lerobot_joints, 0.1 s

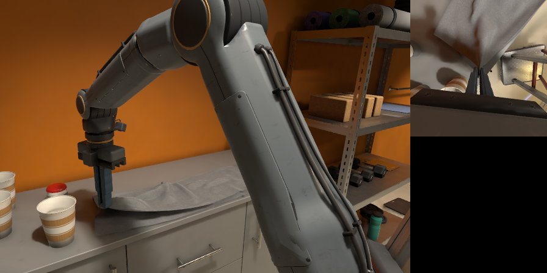R joints 34 26 92 0 61 76, 575 -340 955, 1 -1 -100, -94 33 -1, 7. Torso joints 549. Camera 190 274 1349, 17 -94 -28, -98 -19 3
{"j1.pos": 33.7, "j2.pos": 25.7, "j3.pos": 92.4, "j4.pos": -0.3, "j5.pos": 61.4, "j6.pos": 75.6, "grip.pos": 5, "t1.pos": 548.5}

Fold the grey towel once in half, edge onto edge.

{"j1.pos": 32.8, "j2.pos": 26.7, "j3.pos": 94.8, "j4.pos": 0.1, "j5.pos": 58.2, "j6.pos": 82.2, "grip.pos": 6, "t1.pos": 548.4}
